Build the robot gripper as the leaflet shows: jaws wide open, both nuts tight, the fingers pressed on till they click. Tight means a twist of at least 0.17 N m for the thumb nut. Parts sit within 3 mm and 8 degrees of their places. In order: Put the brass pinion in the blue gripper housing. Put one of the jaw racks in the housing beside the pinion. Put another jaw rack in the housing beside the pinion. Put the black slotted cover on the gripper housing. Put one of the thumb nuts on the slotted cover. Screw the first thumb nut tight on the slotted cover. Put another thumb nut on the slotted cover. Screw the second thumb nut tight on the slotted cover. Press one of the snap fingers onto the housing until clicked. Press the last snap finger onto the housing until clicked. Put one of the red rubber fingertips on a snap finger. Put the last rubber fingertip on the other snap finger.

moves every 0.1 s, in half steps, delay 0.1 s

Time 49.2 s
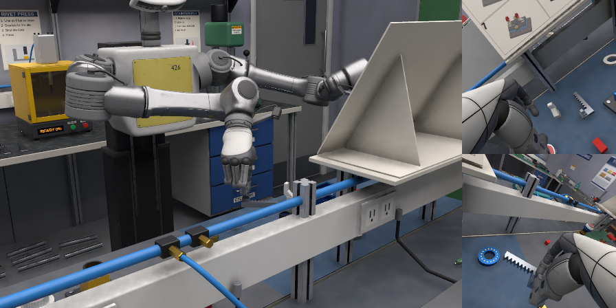C516 R507587496508600502480503402000t518541622i519561624m507549567r489547560e419531507 L611584569497600501444497583019t516474622i517424623m507453580r489457571e578556678

R562504592503456494500t503524488e539512513
R568506589503454494500t503524488e543508515
R574514584503454494500t503524488e546514518
R580510576502454493500t503524488e544526519
R582510569503456492500t503524488e547530522
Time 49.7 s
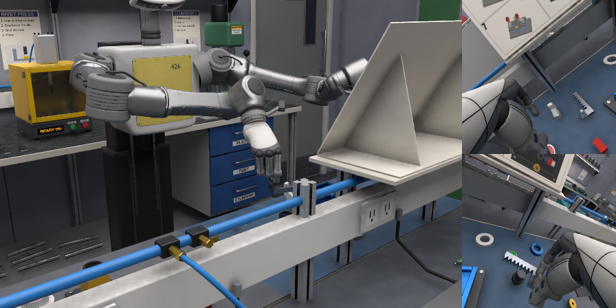C516 R526589519509599507519505402000t518541622i519561624m507549567r489547560e429532511 L611583569497600501444497583019t516474622i517424623m507453580r489457571e578555678

R579520563505456493500t503524488e546530523
R574516551503462494500t503524488
R561520540503470494500t503524488
R543522526502478496500t503524488
R528520515502486496500t503524488
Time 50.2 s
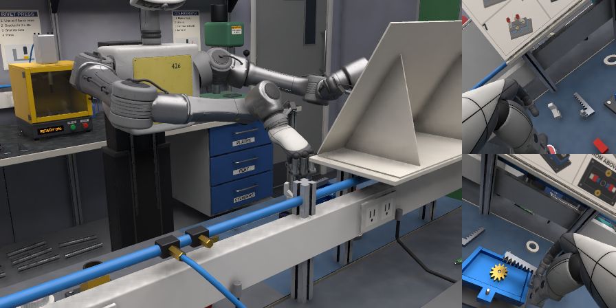C516 R545594533509599512550506414000t518541622i519561624m507549567r489547560e440538517 L611584569497600501444497583019t516474622i517424623m507453580r489457571e578555678

R512512508502492496500t503524488
Rt503524488
Rt503524488
Rt503524488
R497498500t503524488
